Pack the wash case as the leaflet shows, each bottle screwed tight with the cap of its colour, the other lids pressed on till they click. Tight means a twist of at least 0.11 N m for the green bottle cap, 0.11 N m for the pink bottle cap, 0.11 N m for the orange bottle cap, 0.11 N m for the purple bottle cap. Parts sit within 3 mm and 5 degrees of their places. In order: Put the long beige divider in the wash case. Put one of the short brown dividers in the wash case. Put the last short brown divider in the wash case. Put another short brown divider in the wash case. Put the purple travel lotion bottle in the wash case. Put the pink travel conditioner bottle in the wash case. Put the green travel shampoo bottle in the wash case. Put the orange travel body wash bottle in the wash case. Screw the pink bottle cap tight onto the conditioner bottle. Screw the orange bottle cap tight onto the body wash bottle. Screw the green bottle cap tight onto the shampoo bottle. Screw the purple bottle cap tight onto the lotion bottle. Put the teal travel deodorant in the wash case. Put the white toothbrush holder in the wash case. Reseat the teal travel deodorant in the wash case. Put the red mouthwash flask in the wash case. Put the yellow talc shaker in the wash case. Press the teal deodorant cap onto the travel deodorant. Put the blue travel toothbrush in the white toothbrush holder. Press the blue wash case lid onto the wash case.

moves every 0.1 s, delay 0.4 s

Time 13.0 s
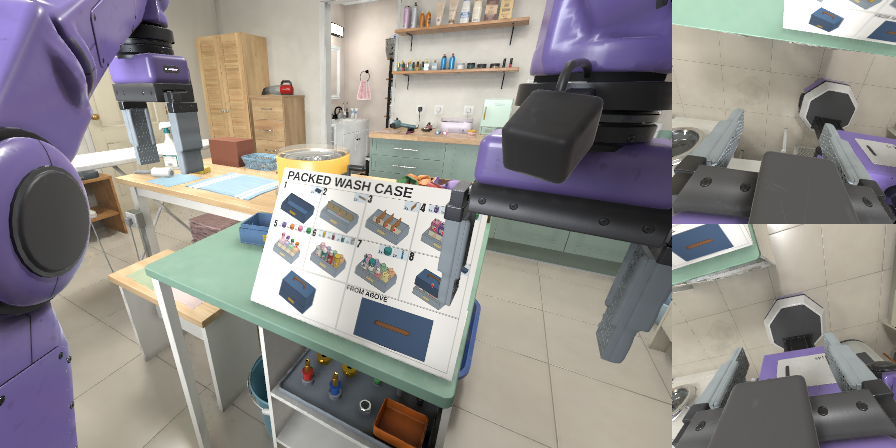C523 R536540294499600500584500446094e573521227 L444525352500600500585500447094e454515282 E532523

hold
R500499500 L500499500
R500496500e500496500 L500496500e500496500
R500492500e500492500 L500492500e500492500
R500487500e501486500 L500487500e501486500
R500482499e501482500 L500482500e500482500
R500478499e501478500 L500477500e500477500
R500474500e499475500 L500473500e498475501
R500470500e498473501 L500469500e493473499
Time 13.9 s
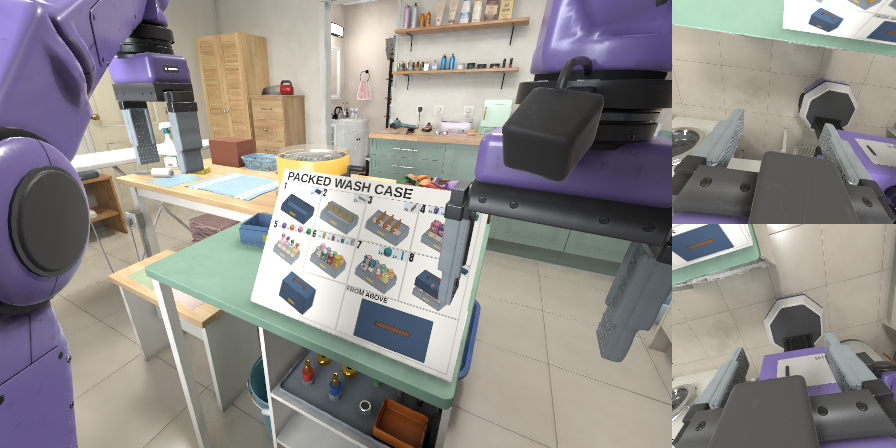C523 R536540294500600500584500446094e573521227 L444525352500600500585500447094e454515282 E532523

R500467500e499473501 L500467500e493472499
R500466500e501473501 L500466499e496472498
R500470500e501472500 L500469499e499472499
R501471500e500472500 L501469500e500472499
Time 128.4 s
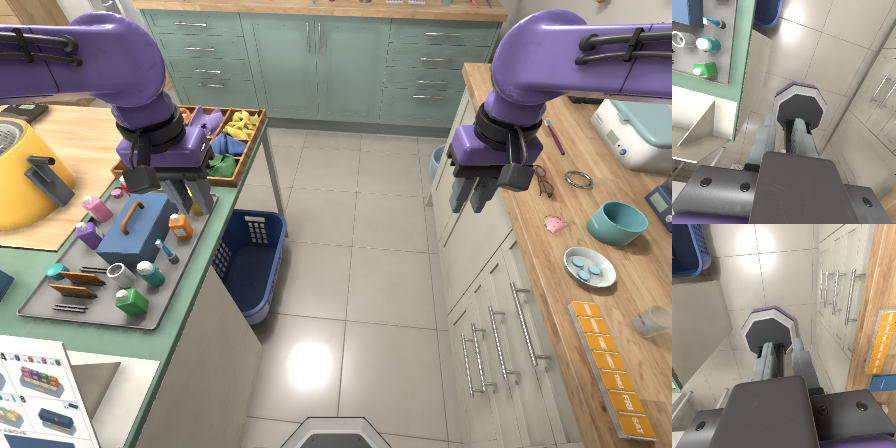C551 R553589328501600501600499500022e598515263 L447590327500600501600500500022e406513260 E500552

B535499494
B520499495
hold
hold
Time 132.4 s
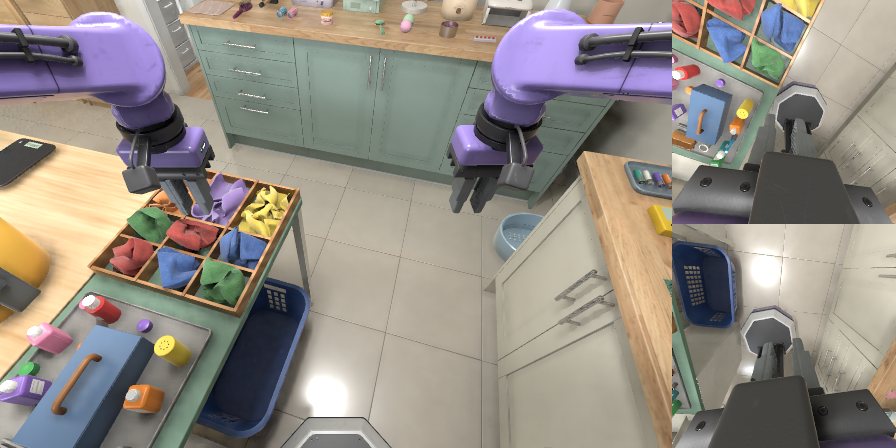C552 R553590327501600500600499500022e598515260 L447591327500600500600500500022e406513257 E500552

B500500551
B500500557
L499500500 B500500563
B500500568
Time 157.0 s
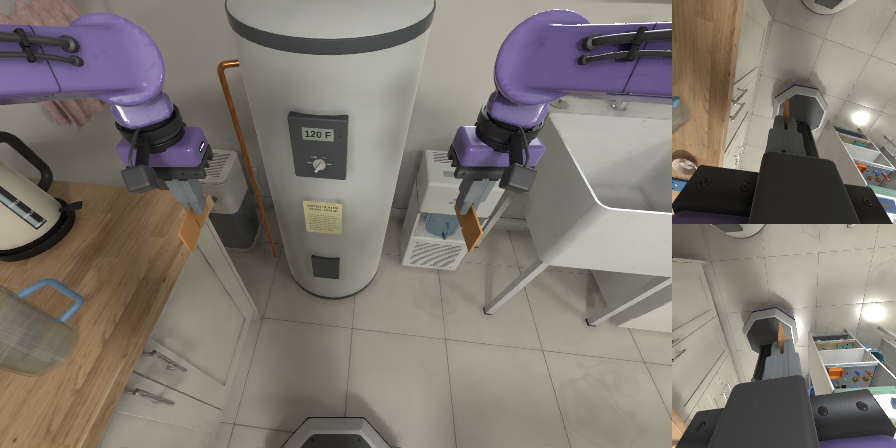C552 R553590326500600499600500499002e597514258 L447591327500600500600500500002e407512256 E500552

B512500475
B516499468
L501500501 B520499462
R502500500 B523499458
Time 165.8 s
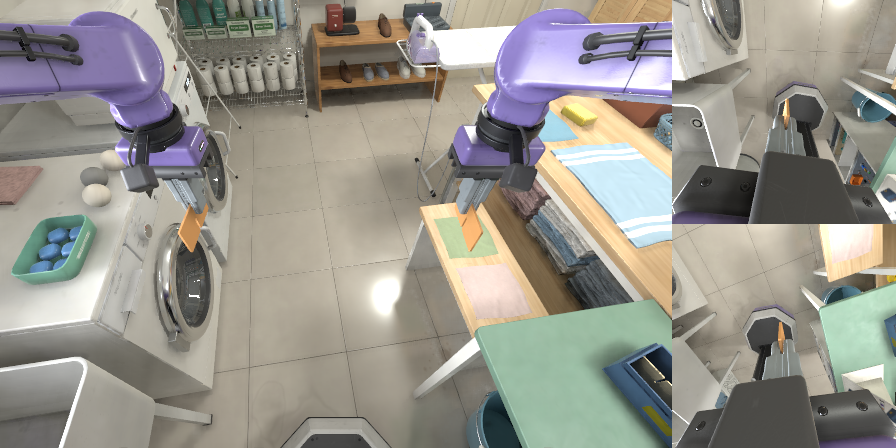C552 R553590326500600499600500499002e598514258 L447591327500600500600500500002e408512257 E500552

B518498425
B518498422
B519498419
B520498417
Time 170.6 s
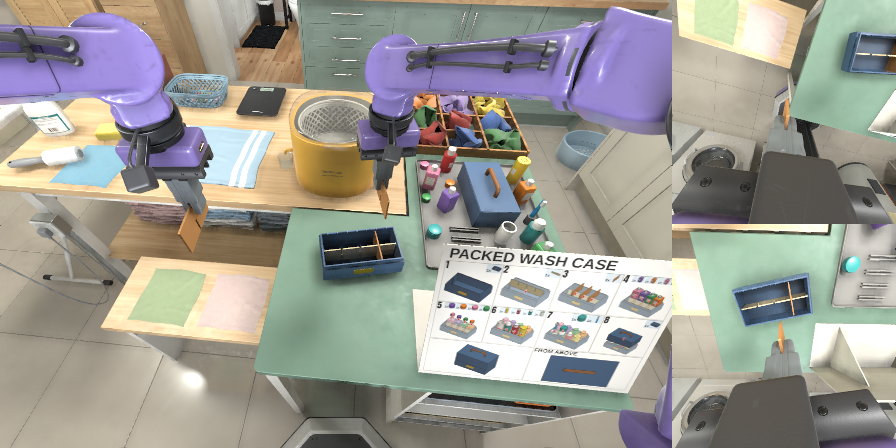C552 R522606355501600499599499511002e570526289 L447591327500600500600500500002e407512257 E500552

R499553504e495526514
R498553503
R498552502
R499549502
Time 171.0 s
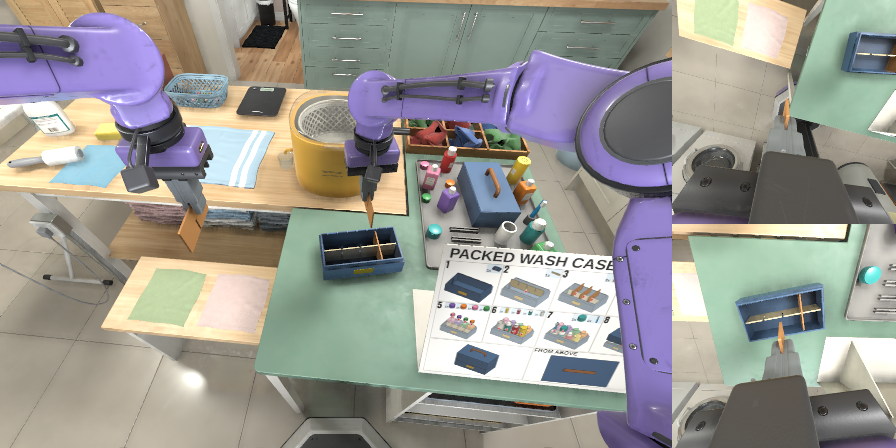C552 R518621360501600499599500512002e564535296 L447591327500600500600500500002e407512257 E500552

R499544502
R500536501
R500527500
R501516500
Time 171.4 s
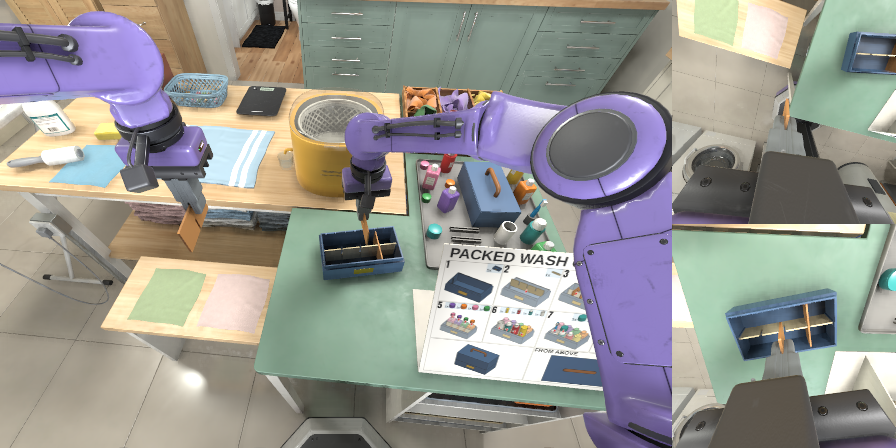C552 R517639361501600499599499512002e561544300 L447591327500600500600500500002e407512257 E500552

hold
R500502500
hold
hold
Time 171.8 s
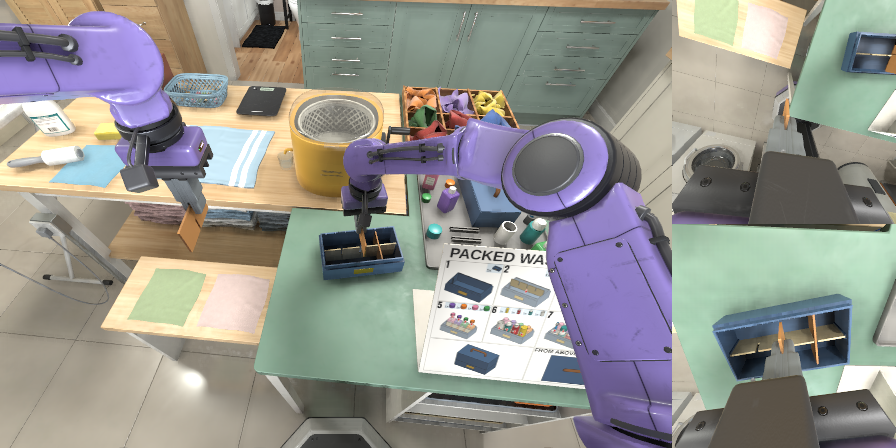C552 R517651361501600500599499512002e559551303 L447591327500600500600500500002e407512257 E500552

hold
R500500499
R500499498
R500499498
R499499497
R499501498
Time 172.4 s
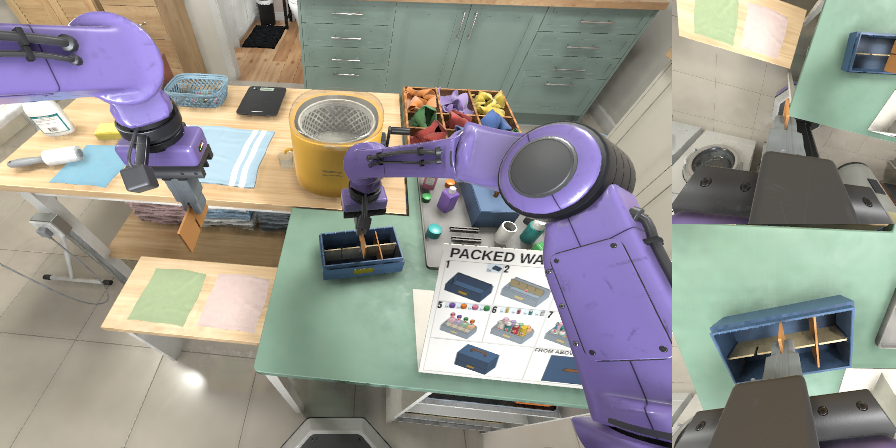C552 R517652361501600500599499512002e558553304 L447591327500600500600500500002e407512257 E500552

R499503498
R499504499
R500505500
R500505500
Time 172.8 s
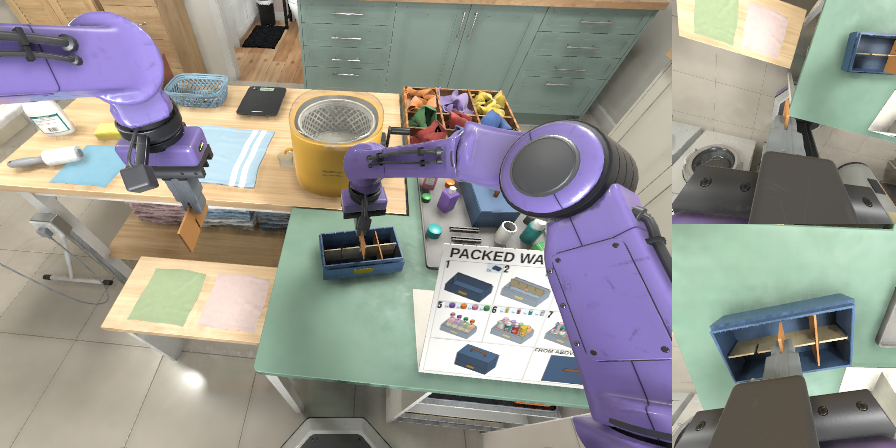C552 R517652361500600500599500512002e558552303 L447591327500600500600500500002e407512257 E500552

R500505500
R500505499
R500505500
R500505500
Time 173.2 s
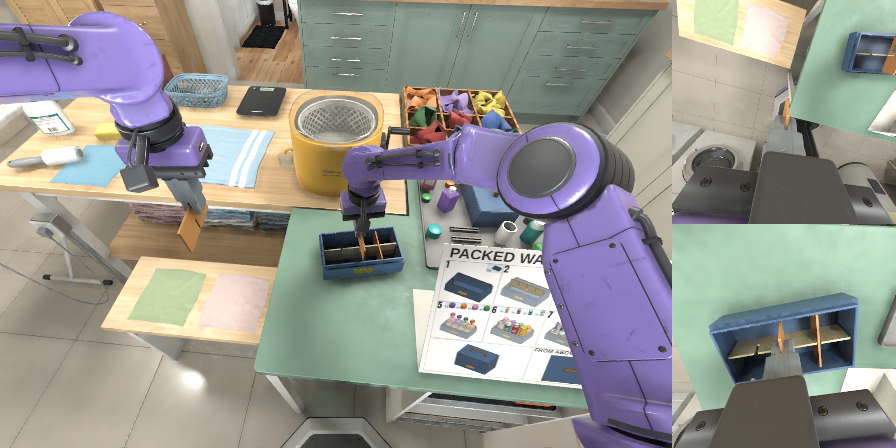C552 R517653360501600500599499512002e558552304 L447591327500600500600500500002e407512257 E500552

R500505500
R501505499
R501505499
R500505499
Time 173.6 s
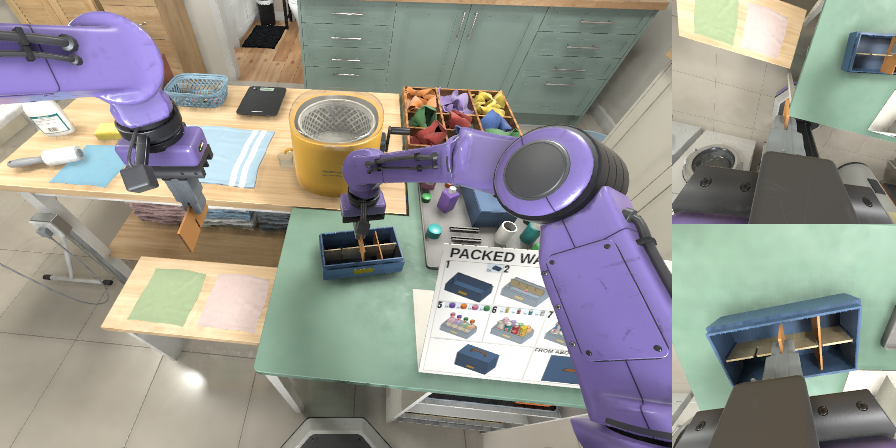C552 R517655360500600500599500512002e558554304 L447591327500600500600500500002e407512257 E500552

R500506500
R500506500e503507502
R500506500e503506502
R500505500
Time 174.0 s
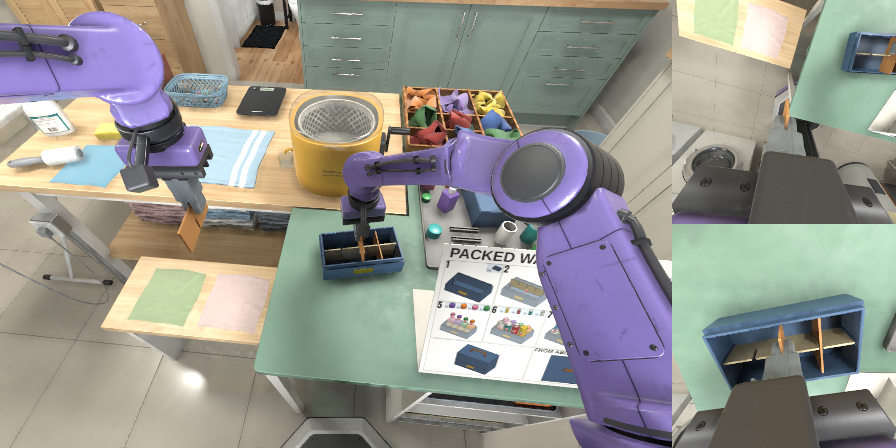C552 R517657360500600500599500512002e557555304 L447591327500600500600500500002e407512257 E500552

R500505500
R500505499
R500505499
R500505500
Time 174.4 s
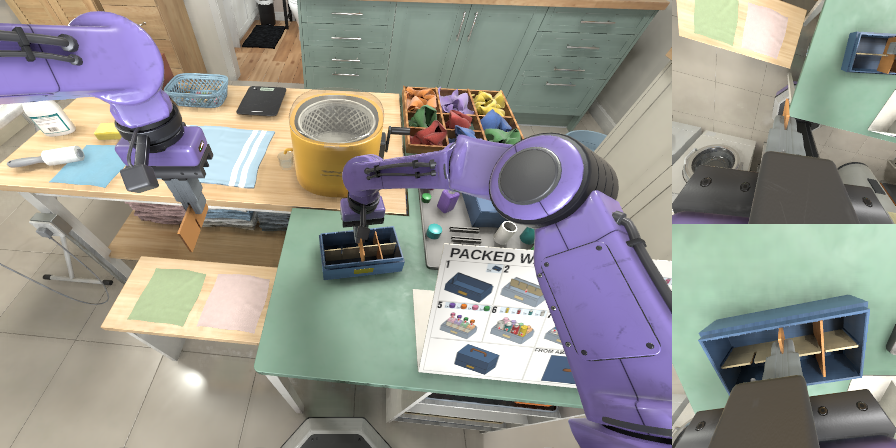C552 R517659360501600500599499512002e558557305 L447591327500600500600500500002e407513257 E500552

R500506500
R501505499
R500505499
R500505499
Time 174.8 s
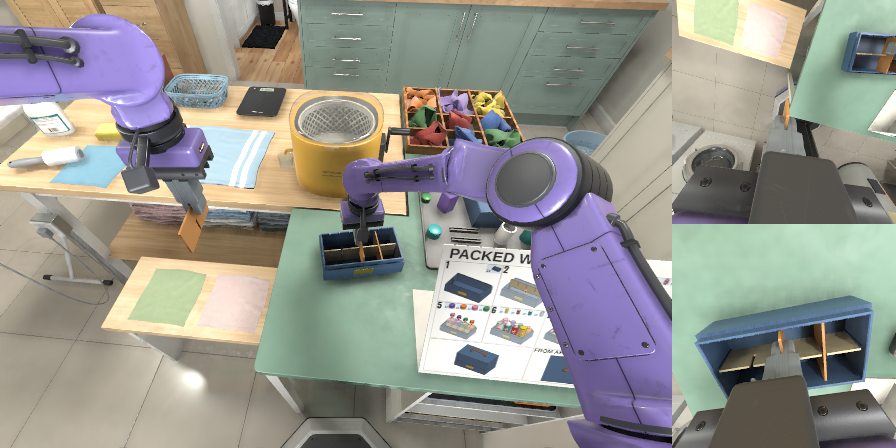C552 R517661360501600500599499512002e558558305 L447591327500600500600500500002e407513257 E500552

R500506500
R501506500
R501505500
R500505500
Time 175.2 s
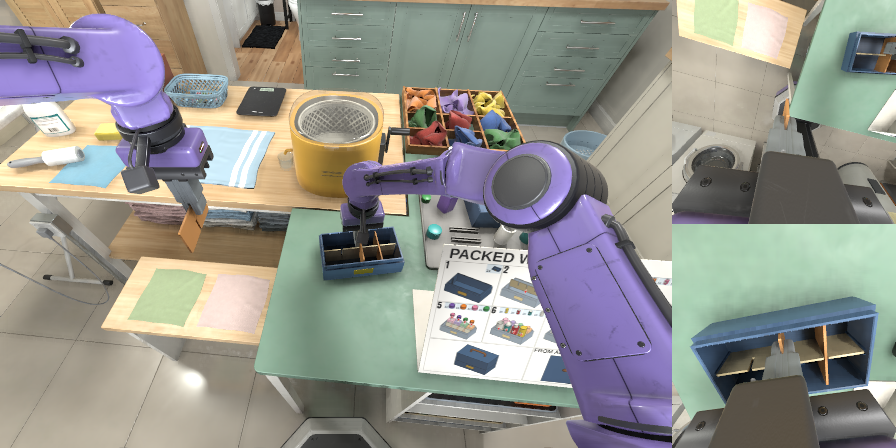C552 R517663360500600500599500512002e557559305 L447591327500600500600500500002e407513257 E500552

R500505500
R500505500
R500505500
R500504500
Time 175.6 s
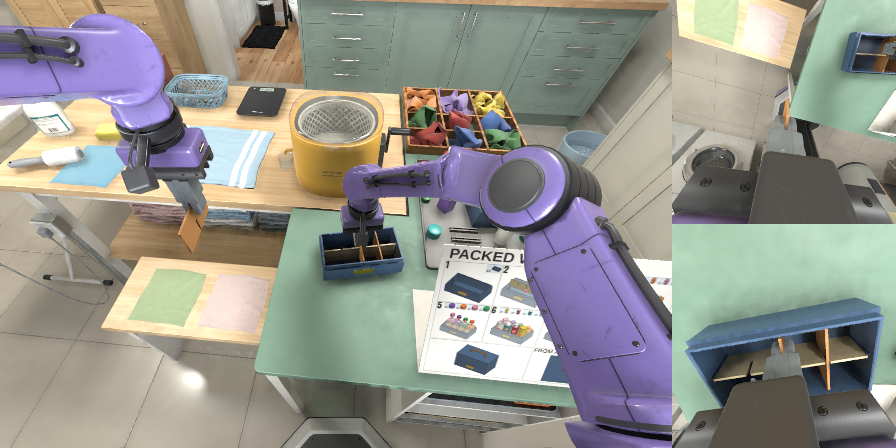C552 R517665360501600500599500512002e557561305 L447591327500600500600500500002e407513257 E500552

R500503500
R500500500
hold
hold
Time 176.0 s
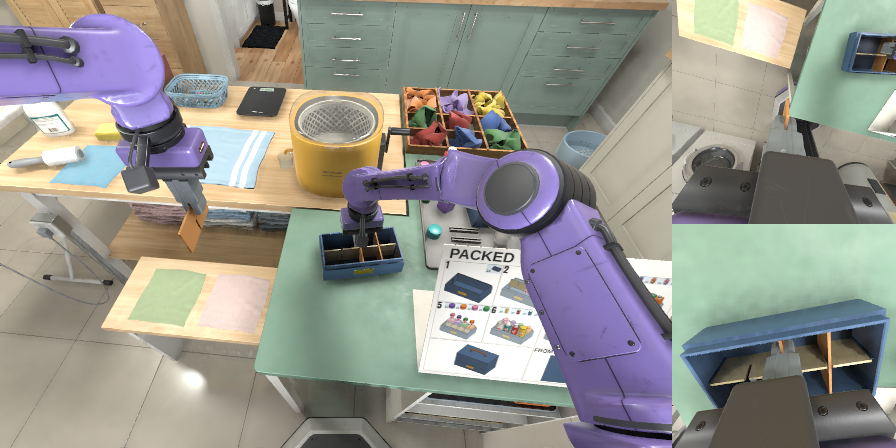C552 R517667360501600500599499512002e557562306 L447591327500600500600500500002e407513257 E500552

hold
hold
hold
R500500500500500500520
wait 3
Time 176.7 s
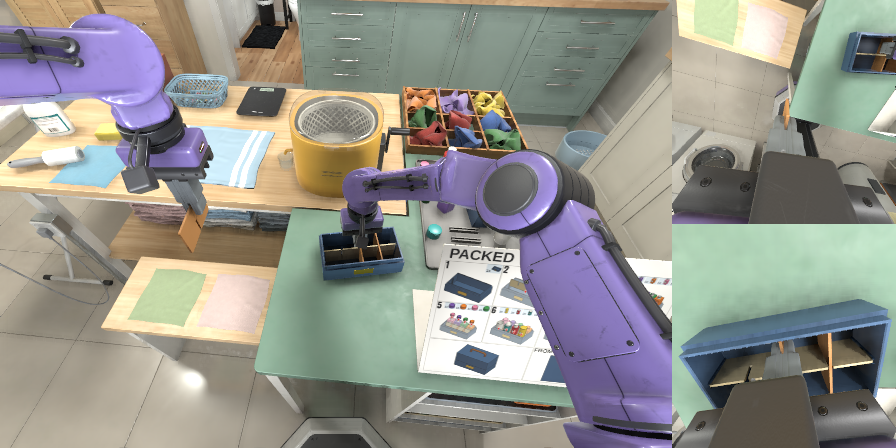C552 R517667360501600500599499512002e556562306 L447591327500600500600500500002e407513257 E500552

R500493500
R500484500
R500472500
R499463499
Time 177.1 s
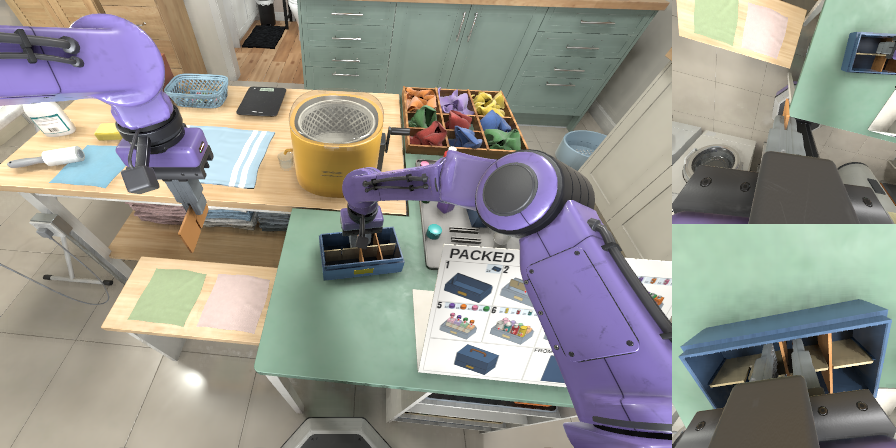C552 R517667360501600500599499512022e556562306 L447591327500600500600500500002e407513257 E500552

R500454499
R501449499
R504446498
R507446498e515469488
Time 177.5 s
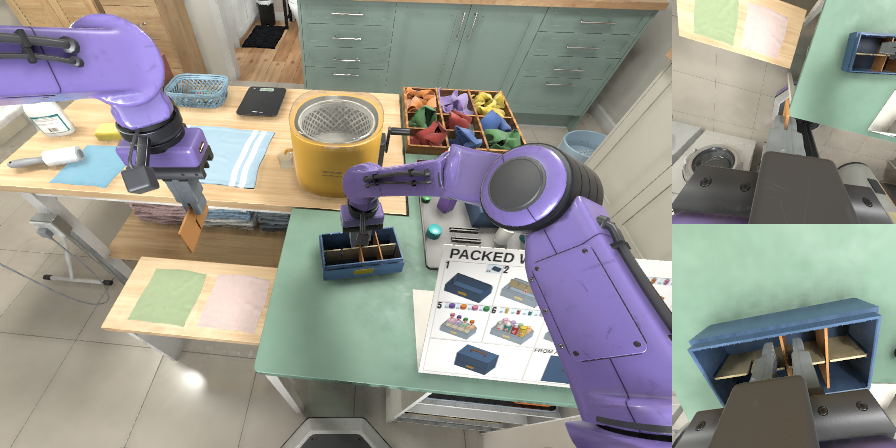C552 R517663360500600500599500512022e557559305 L447591327500600500600500500002e407513257 E500552

R509446497e517470487
R510446496
R510446495
R510446495
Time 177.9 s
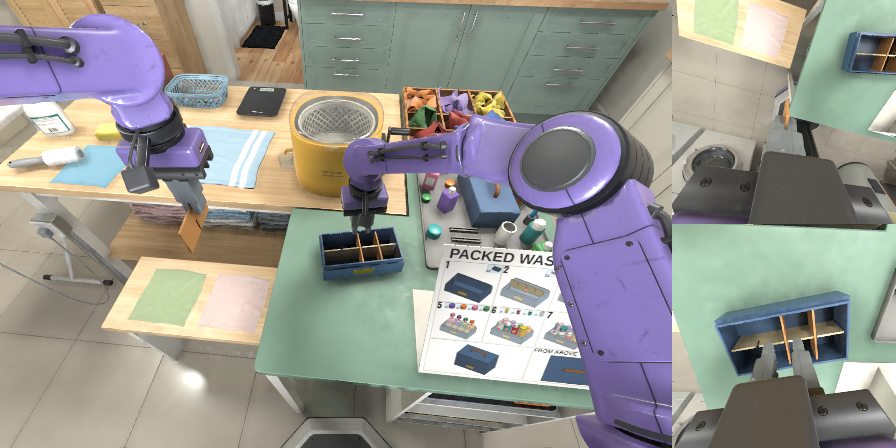C552 R517646360500600500599499512022e560548302 L447591327500600500600500500002e407513257 E500552

R510447496
R510449495 L501500500
R513452492e516480483 L506503503
R517455487 L514506506500499500500
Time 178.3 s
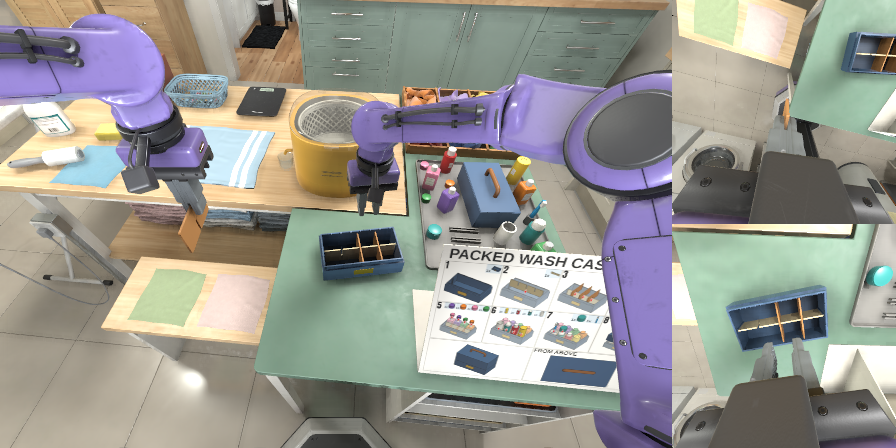C552 R520628359500600500599500512022e565537297 L447591327500600500600500500002e407513257 E500552

R524464478499502500500 L523511511500498500500
R530473470499504500500 L532515515
R534480464499505500500 L539518519500498500500
R535483462499505500500 L544521521501497500500
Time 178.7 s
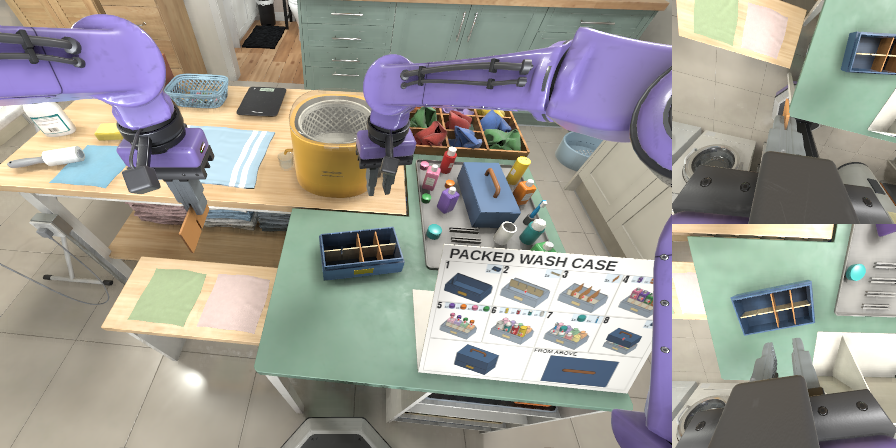C552 R524610357500600500599500512022e569529291 L447592327500600500600500500002e408512258 E500552

R535484461499504500500 L546522521501497500500e534508533
R534485462499504500500 L547523521501497499500
R533486464499504500500e532491464 L546522521501497499500
R530488467499504500500e529494466 L545522521501497499500
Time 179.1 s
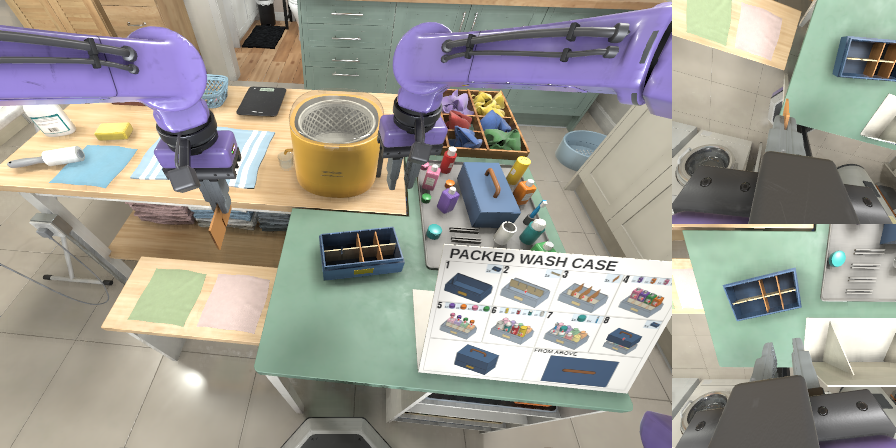C552 R533599348500600500600500508022e579520281 L456596332500600499600500502002e416512265 E500552

R525491473499504499500e523497472 L546523521501497499500
R519493480 L546524521501497499500
R511496488 L546524522501497499500
R505498495499501500500 L545524523501497499500
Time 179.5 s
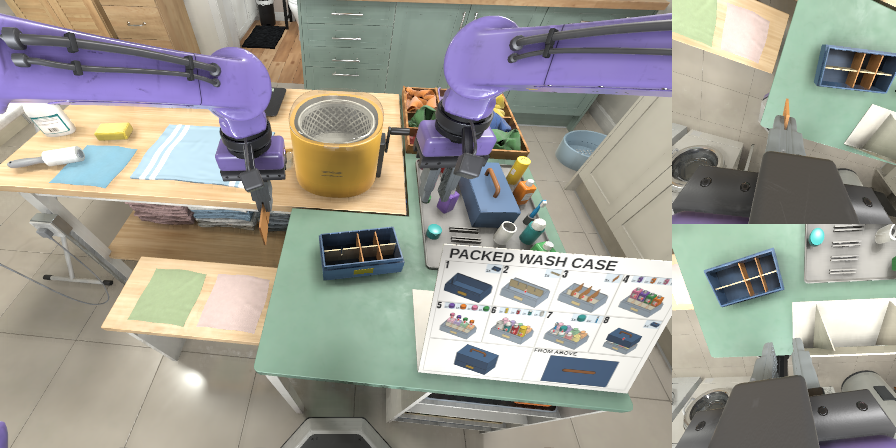C552 R544594335500600500600500503022e590515268 L472604339499600499600501506002e428516277 E500552

L541527523500497500500
L535531522500497500500
L527539519
L519546515
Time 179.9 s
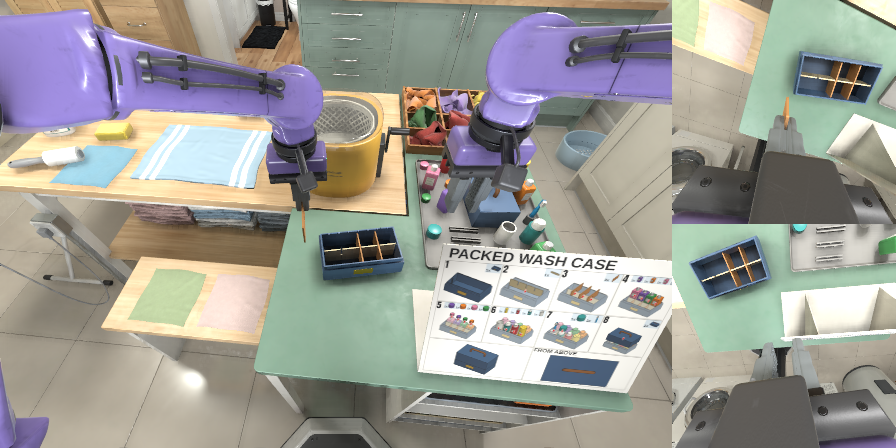C552 R551591328500600500600500500022e596514260 L488612347500600500600500509002e441522286 E500552

L514551513
L512552512e514538516
L509549510e511536514
L505546506e507532510
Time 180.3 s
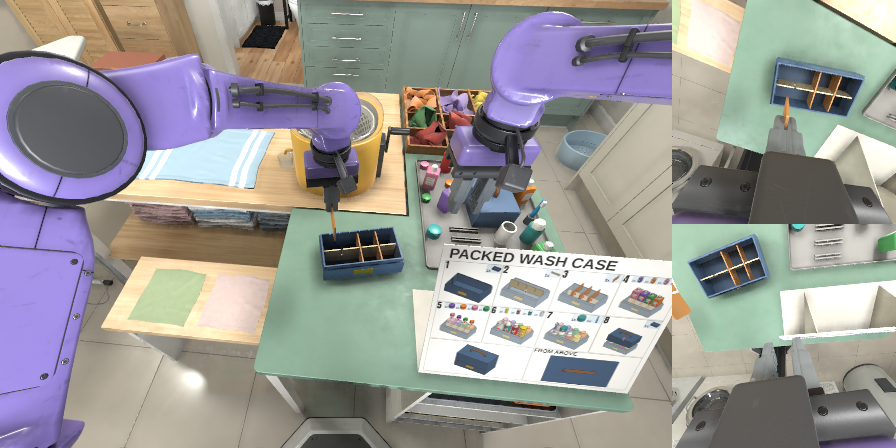C552 R552591327500600500600500500022e597514259 L500622354500600499599501513002e453534294 E500552

L501538503
L499529501
L499516501
hold
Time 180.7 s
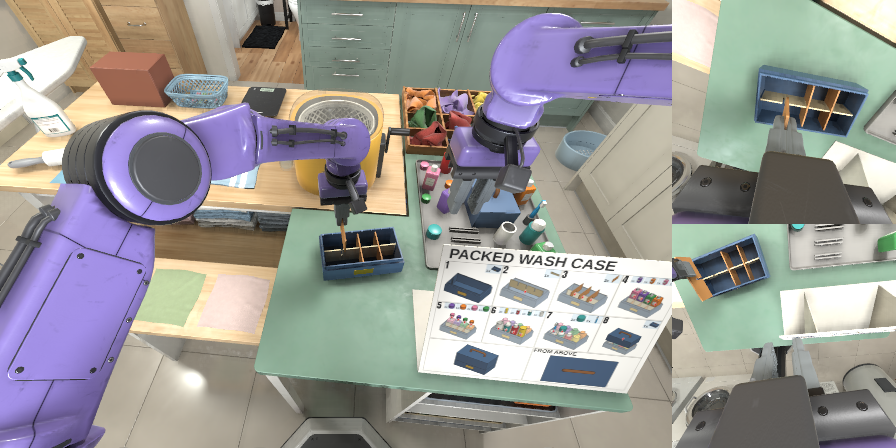C552 R552591327500600500600500500022e597514260 L505640358500600499599500513002e459547299 E500552

hold
hold
hold
L499500500499500500500
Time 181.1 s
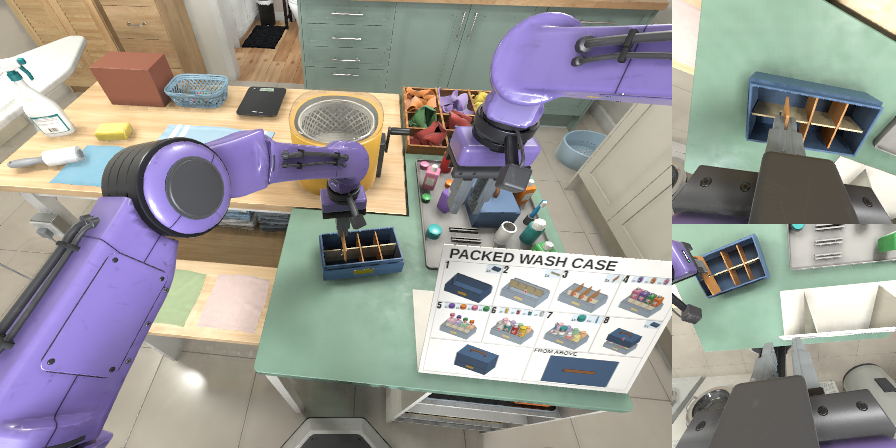C552 R552591327500600499600500500022e597514260 L506651359500600499599500513002e461554301 E500552

L499501500498500499500
L499502500497500499500
L499502500496500499500
L499501500496500500500
L499500500497500500500
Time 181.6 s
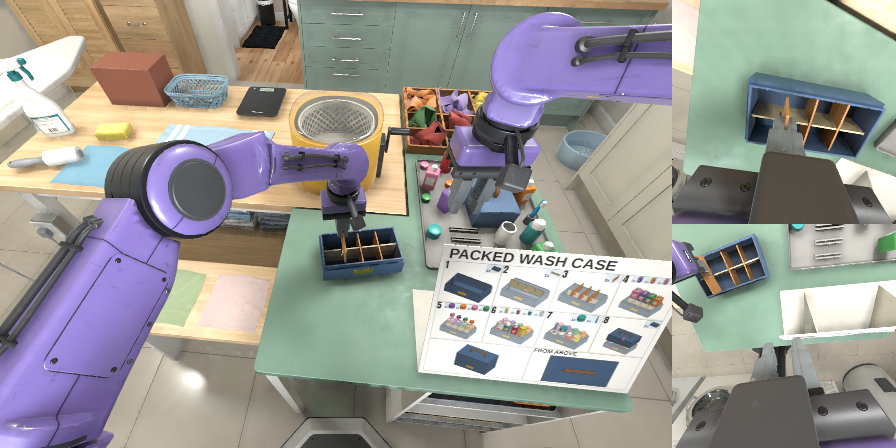C552 R552591327500600499600500500022e597514260 L505651359500600499599500513002e461555301 E500552

L500500499498500500500
hold
L500500500499500500500
hold
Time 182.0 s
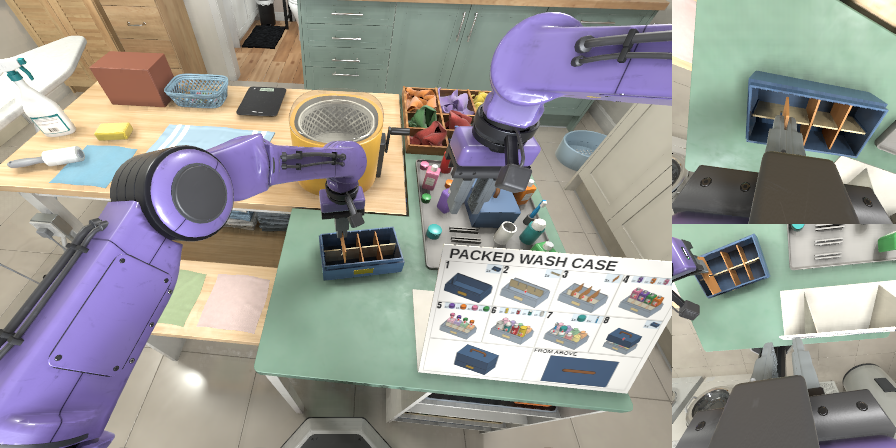C552 R552591327500600499600500500022e597514260 L505652359501600495599500513002e460557302 E500552

hold
hold
hold
L500501499
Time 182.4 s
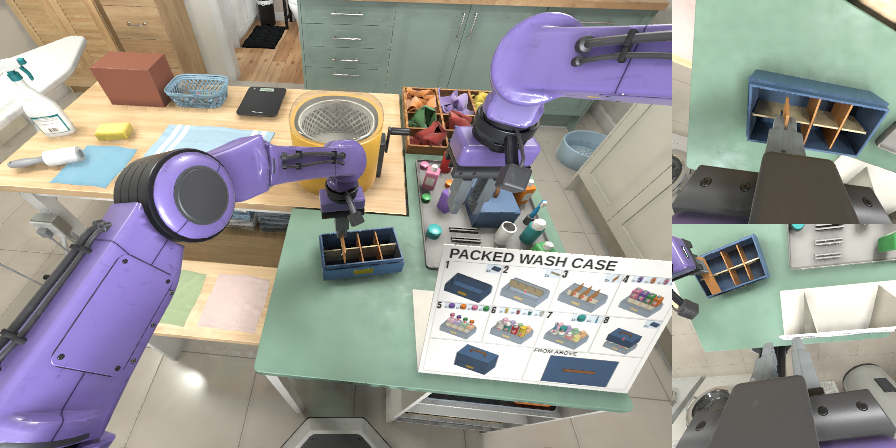C552 R552591327500600499600500500022e597514260 L505652359501600493599500513002e460558303 E500552

L500502500
L500503500
L499504501
L499504501
L499505501
L500505500
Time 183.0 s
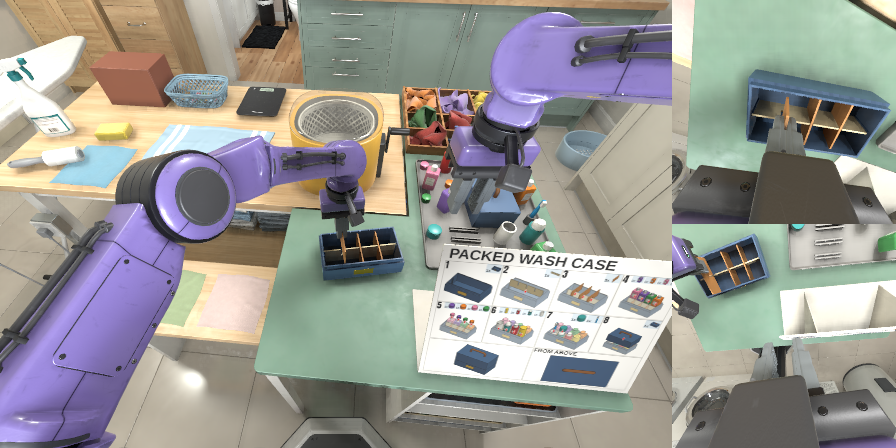C552 R552591327500600499600500500022e597514260 L505652359501600493599500513002e460559303 E500552

L500505500
L500505500
L500505500
L500505499
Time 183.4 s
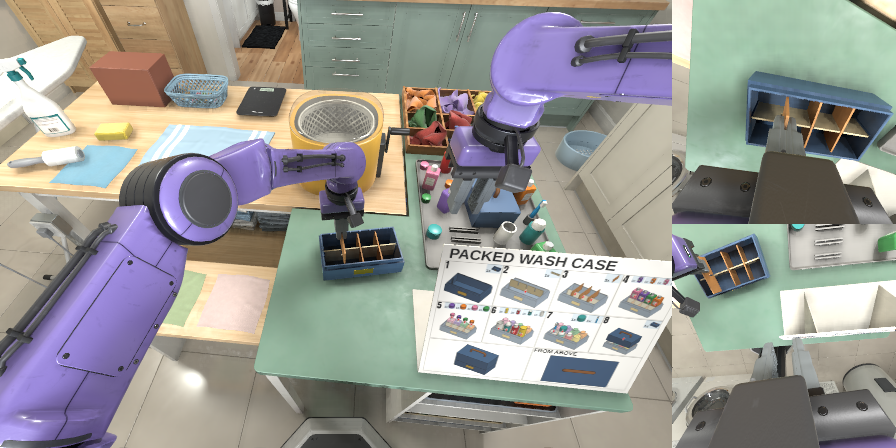C552 R552591327500600499600500500022e597514260 L505654359501600493599500513002e461560303 E500552

L500505499
L500506500
L500506500
L500505500
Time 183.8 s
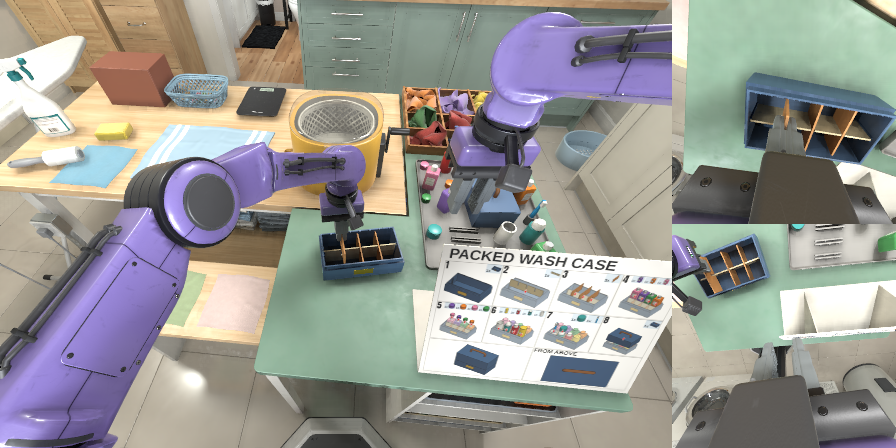C552 R552591327500600499600500500022e597514260 L505656359501600493599500513002e461561303 E500552

L500504500
L500504500
L500505500
L500506499
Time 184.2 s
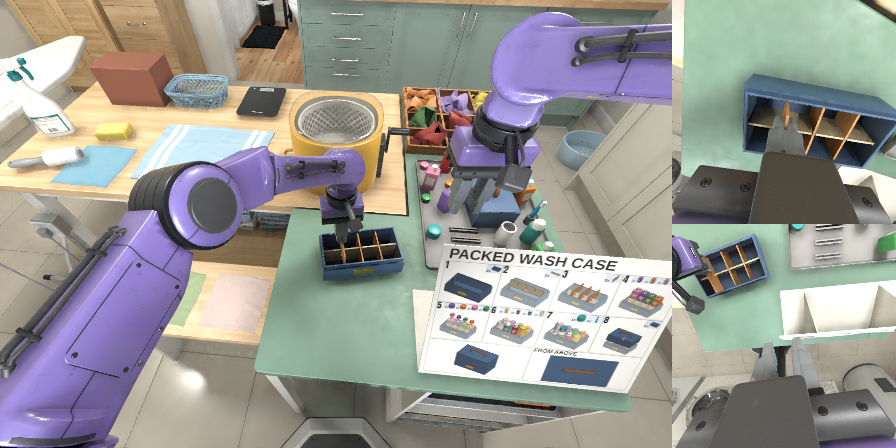C552 R552591327500600499600500500022e597514260 L505658359501600493599500513002e461563303 E500552

L500506499
L500506499
L500505500
L500505500
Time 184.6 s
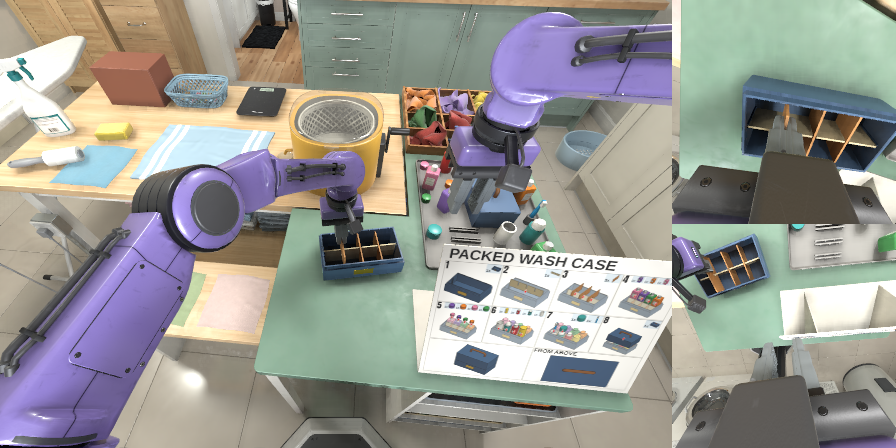C552 R552591327500600499600500500022e597514260 L505659359501600493599500513002e462564303 E500552

L500505500
L499505500
L499506500
L499506500
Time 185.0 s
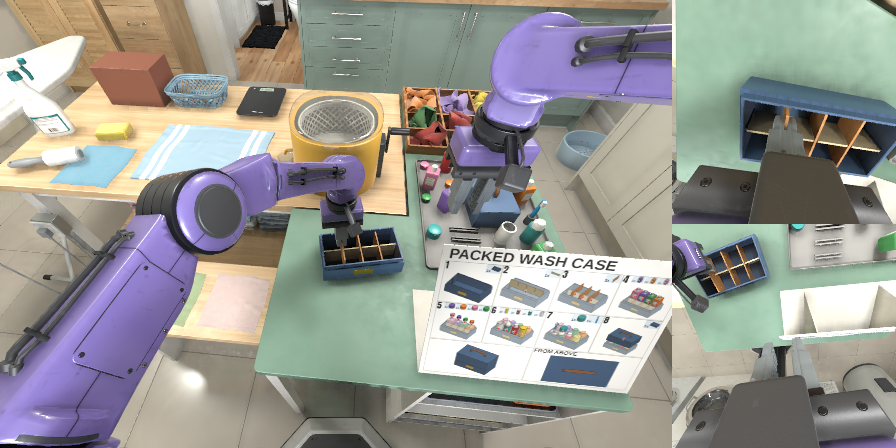C552 R552591327500600499600500500022e597514260 L505661359501600493599500513002e462565303 E500552

L500506499
L500506499
L500506499
L500506500
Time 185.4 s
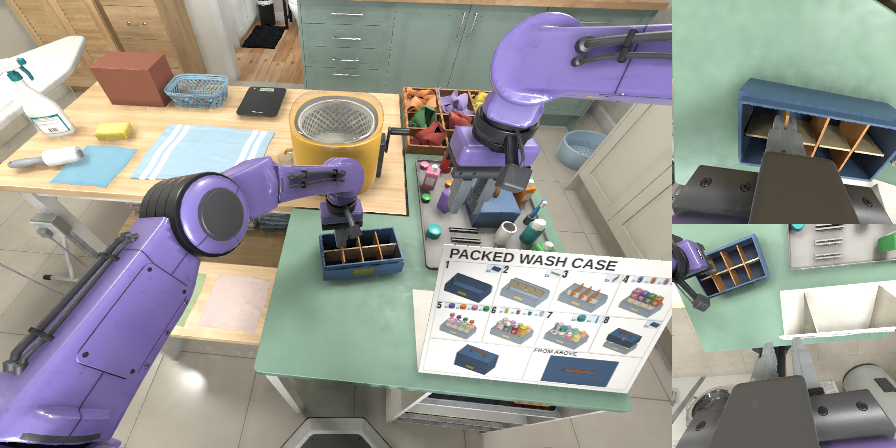C552 R552591327500600499600500500022e597514260 L505663359501600493599500513002e462567303 E500552

L500505500
L500505500
L500505500
L500505500
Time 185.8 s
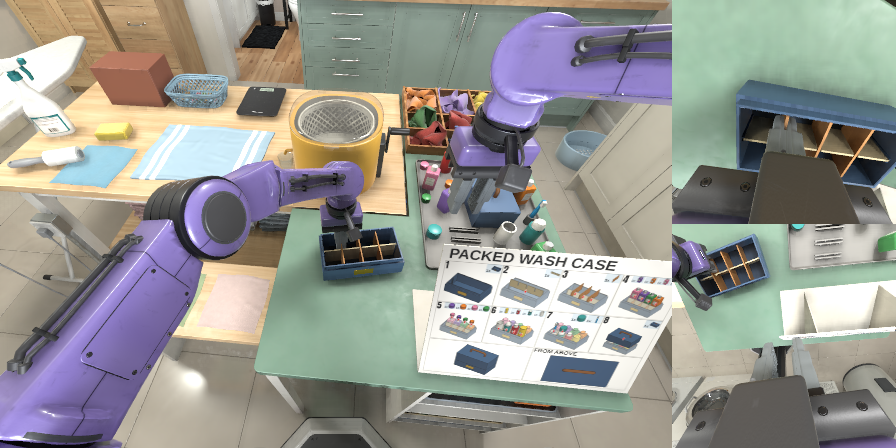C552 R552591327500600499600500500022e597514260 L505665359501600493599500513002e462568303 E500552

L500500500
hold
hold
hold
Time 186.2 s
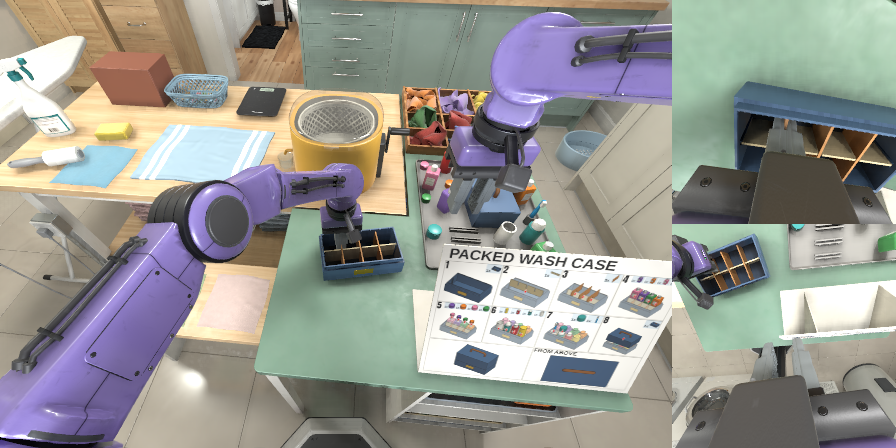C552 R552591327500600499600500500022e597514260 L505667359501600493599500513002e463570304 E500552

hold
hold
L500500500500500500518
hold
